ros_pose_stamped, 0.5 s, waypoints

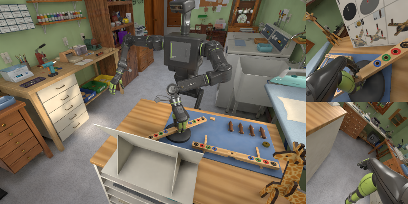R 396 -415 862, 0 0 -100, 100 0 0, 96, tips 15 -12 123, 21 106 124, 4 106 125, -13 107 122, -28 104 102. L 587 228 890, 0 1 -100, -55 -84 0, 25, tips 15 -26 124, 24 -65 125, 6 -65 125, -10 -43 56, -22 -42 51. Base. Camera 1193 465 1503, -69 -46 -56, -54 84 -3
right_pose: {position: {x: 0.3958, y: -0.4153, z: 0.8621}, orientation: {x: -0.707, y: -0.707, z: 0.000, w: 0.001}}
right_gripper: {position: 0.0960}
right_thumb: {thumb_x: 0.0149, thumb_y: -0.0121, thumb_z: 0.1231}
right_index: {index_x: 0.0211, index_y: 0.1057, index_z: 0.1242}
right_middle: {middle_x: 0.0039, middle_y: 0.1063, middle_z: 0.1253}
right_ring: {ring_x: -0.0125, ring_y: 0.1067, ring_z: 0.1216}
right_little: {little_x: -0.0281, little_y: 0.1044, little_z: 0.1022}
left_pose: {position: {x: 0.5874, y: 0.2275, z: 0.8900}, orientation: {x: -0.958, y: 0.287, z: 0.002, w: 0.003}}
left_gripper: {position: 0.0245}
left_thumb: {thumb_x: 0.0148, thumb_y: -0.0255, thumb_z: 0.1241}
left_index: {index_x: 0.0237, index_y: -0.0649, index_z: 0.1252}
left_middle: {middle_x: 0.0063, middle_y: -0.0651, middle_z: 0.1251}
left_ring: {ring_x: -0.0099, ring_y: -0.0430, ring_z: 0.0561}
left_little: {little_x: -0.0219, little_y: -0.0419, little_z: 0.0511}
base: {forward: 0.0000, left: 0.0000, turn_left: 0.000}

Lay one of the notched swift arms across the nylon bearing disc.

right_pose: {position: {x: 0.3956, y: -0.4152, z: 0.8623}, orientation: {x: -0.707, y: -0.707, z: 0.000, w: 0.001}}
right_thumb: {thumb_x: 0.0149, thumb_y: -0.0120, thumb_z: 0.1231}
left_pose: {position: {x: 0.5872, y: 0.2273, z: 0.8899}, orientation: {x: -0.958, y: 0.287, z: 0.002, w: 0.002}}
left_gripper: {position: 0.0313}
left_thumb: {thumb_x: 0.0147, thumb_y: -0.0215, thumb_z: 0.1241}
left_index: {index_x: 0.0240, index_y: -0.0693, index_z: 0.1252}
left_middle: {middle_x: 0.0062, middle_y: -0.0696, middle_z: 0.1251}
left_ring: {ring_x: -0.0100, ring_y: -0.0428, ring_z: 0.0559}
left_little: {little_x: -0.0216, little_y: -0.0419, little_z: 0.0510}
base: {forward: 0.0000, left: 0.0001, turn_left: 0.000}
